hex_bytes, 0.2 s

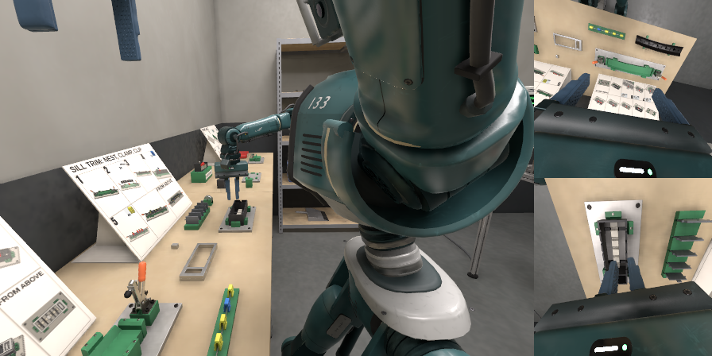R -127 293 831, 0 100 0, -98 0 -17, 18. L -160 -70 261, 0 100 0, -2 0 -100, 110. Base. Camera 386, -1 27 96, 100 2 0

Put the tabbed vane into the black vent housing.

79187578E800802654D6F800800800800800800000800800800
